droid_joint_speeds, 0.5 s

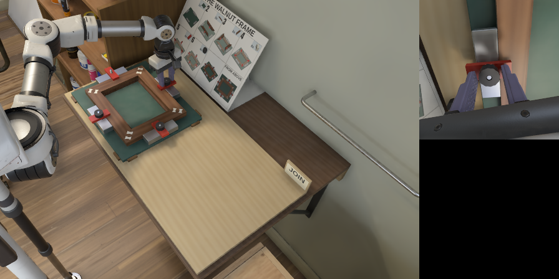R joints -67 104 102 85 75 80 -115, 761 251 77, 0 0 -100, -98 -18 0, 37. Torso joints 688. Base. Camera 260 -658 1028, 39 49 -78, 82 -58 5

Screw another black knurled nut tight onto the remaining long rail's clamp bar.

[0.00, 0.03, 0.03, 0.01, -0.03, -0.03, -0.40, 1.00, 0.000, 0.000, 0.000, 0.000]
